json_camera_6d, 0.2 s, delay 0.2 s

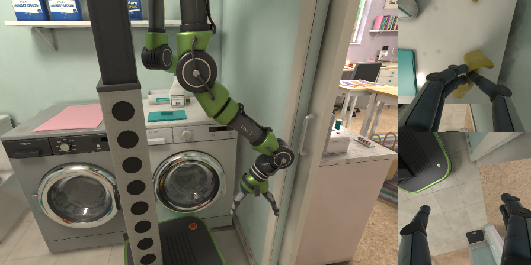R 190 271 738, 9 91 40, 100 -8 -5, 126, tips 0 -75 146, 12 74 147, -12 74 147. L 53 -238 1314, 7 82 57, 98 -16 11, 0, tips 0 13 145, 12 -2 145, -12 -1 146. Base. Camera 1282, -2 -91 -41
{"right": {"position": [0.190, 0.271, 0.738], "rotation": [0.017, -0.404, 0.914, 0.996, -0.078, -0.053], "gripper": 0.126, "thumb": [0.000, -0.075, 0.146], "index": [0.012, 0.074, 0.147], "middle": [-0.012, 0.074, 0.147]}, "left": {"position": [0.053, -0.238, 1.314], "rotation": [-0.177, -0.548, 0.818, 0.981, -0.160, 0.105], "gripper": 0.000, "thumb": [0.000, 0.013, 0.145], "index": [0.012, -0.002, 0.145], "middle": [-0.012, -0.001, 0.146]}, "base": [0.000, 0.000, 0.000]}

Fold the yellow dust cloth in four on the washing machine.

{"right": {"position": [0.190, 0.271, 0.738], "rotation": [0.017, -0.405, 0.914, 0.996, -0.078, -0.053], "gripper": 0.126, "thumb": [0.000, -0.075, 0.146], "index": [0.012, 0.074, 0.147], "middle": [-0.012, 0.074, 0.147]}, "left": {"position": [0.050, -0.242, 1.326], "rotation": [-0.324, -0.497, 0.805, 0.944, -0.230, 0.238], "gripper": 0.000, "thumb": [0.000, 0.006, 0.142], "index": [0.012, 0.003, 0.144], "middle": [-0.012, 0.004, 0.144]}, "base": [0.000, 0.000, 0.000]}
